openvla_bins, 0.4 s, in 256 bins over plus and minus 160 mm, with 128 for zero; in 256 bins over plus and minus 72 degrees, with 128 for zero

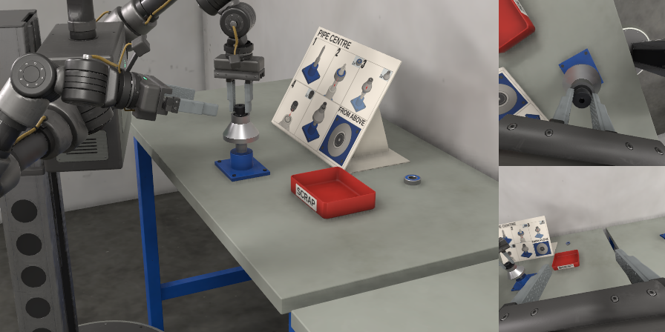R -91 -116 1422, 89 11 44, 39 30 -87, 110. L -22 -142 1897, 2 93 38, -95 -10 30, 29. Base. Camera 754, -2 -92 -38

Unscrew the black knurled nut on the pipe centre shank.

128 128 128 128 128 128 255 128 128 128 126 49 95 45 128 128 128
